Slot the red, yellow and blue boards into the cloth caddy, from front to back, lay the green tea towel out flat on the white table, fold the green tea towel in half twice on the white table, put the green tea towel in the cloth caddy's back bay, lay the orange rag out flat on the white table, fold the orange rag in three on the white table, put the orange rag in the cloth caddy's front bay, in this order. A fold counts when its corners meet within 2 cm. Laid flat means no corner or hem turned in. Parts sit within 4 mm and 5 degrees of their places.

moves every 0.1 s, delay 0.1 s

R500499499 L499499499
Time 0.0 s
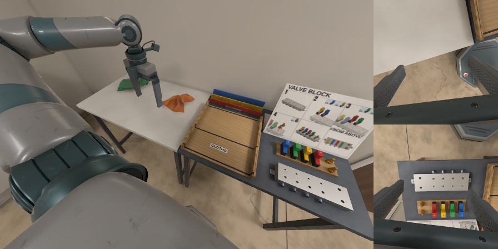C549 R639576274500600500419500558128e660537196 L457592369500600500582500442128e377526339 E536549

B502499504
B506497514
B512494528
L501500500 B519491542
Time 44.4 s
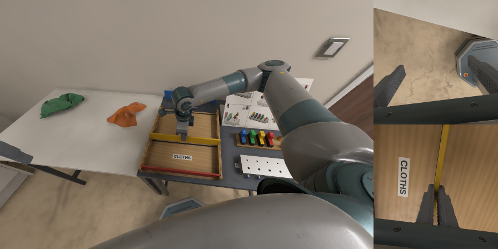C552 R498641338500600500510500599007e580564358 L366591282500600500596500528128e341525201 E484552

R500506499
R500507499
R501507500
R501507500
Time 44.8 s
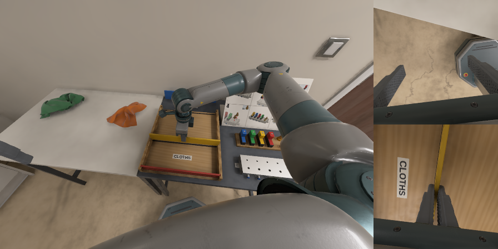C552 R498643338500600500511500599007e580565358 L366591282500600500596500528128e341525201 E484552

R501507500
R501507500
R501508500
R501508500
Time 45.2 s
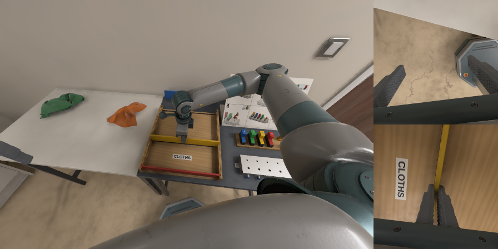C552 R498646338500600500511500599007e580567358 L366591282500600500596500528128e341525201 E484552

R501507499
R501506499
R501506499
R501507500
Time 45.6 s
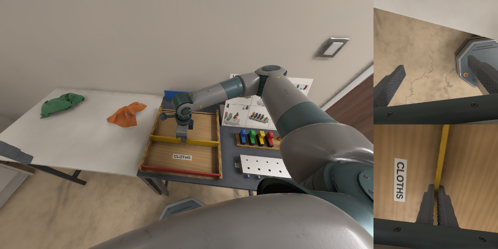C552 R497647338500600500510500599007e579568358 L366591282500600500596500528128e341525201 E484552

R501508500
hold
hold
R502506500500500500527
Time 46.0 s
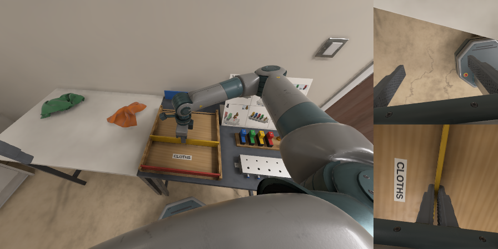C552 R497647338500600500510500599007e579568358 L366591283500600500596500528128e341525202 E484552

R502505500
R502502499
R501495498
R501493498
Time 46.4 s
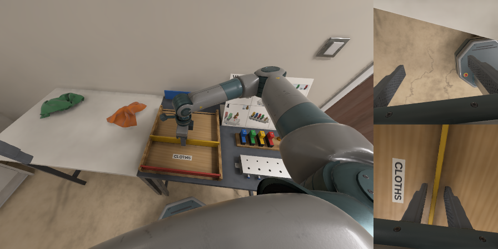C552 R498649338500600500511500599034e580569357 L366591282500600500596500528128e341524201 E484552

hold
hold
hold
hold
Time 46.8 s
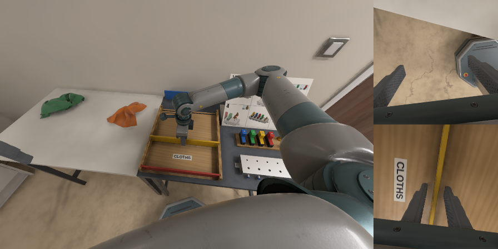C552 R498648338500600500510500599034e580568358 L366591282500600500596500528128e341525201 E484552

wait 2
R501497499
R501493499
R501487499e499489502
R501480499
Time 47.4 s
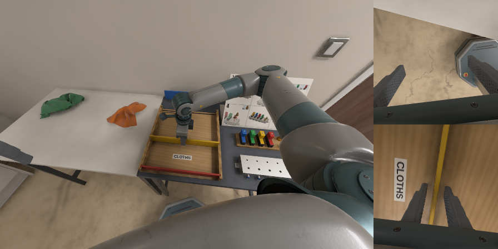C552 R498647338500600500510500599034e580568357 L366591282500600500596500528128e341525201 E484552

R500471500
R500465503
R502465516
R505469531501500500500
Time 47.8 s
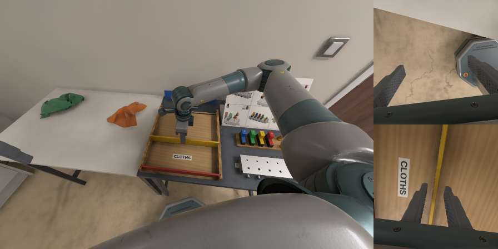C552 R497639338500600500510500599034e580562358 L366591282500600500596500528128e341525201 E484552

R508479545502500500500
R510489552
R509493556502500499500
R507494559502500499500e505491499
